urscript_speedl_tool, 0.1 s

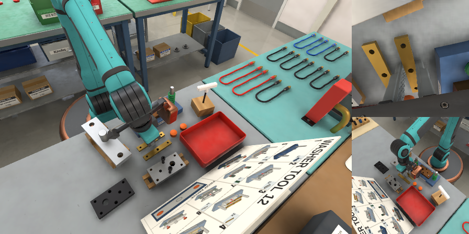R -58 561 346, 15 98 12, -64 0 77, 18. Camera 575, 5 77 63, 100 -6 0

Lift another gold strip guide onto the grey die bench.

speedl(in_tool([-0.006, 0.004, 0.001, 0.00, 0.00, 0.00]), a=5)
rq_move(182)
